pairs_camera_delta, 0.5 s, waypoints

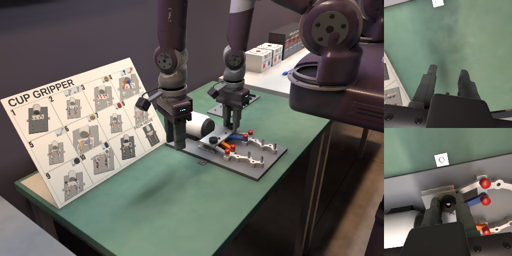R 129 -15 1098, 2 88 47, 79 28 -55, 25. L -42 34 875, 3 88 47, 50 39 -77, 37. Base. Camera 571, -2 -88 -47

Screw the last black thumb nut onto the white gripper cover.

R: position x=+0 y=+1 z=+0 rotation rx=+0.8 ry=+39.6 rz=+21.0 grip=+15 | L: position x=+0 y=+0 z=+0 | base forward=+0 left=+0 turn_left=+0.0
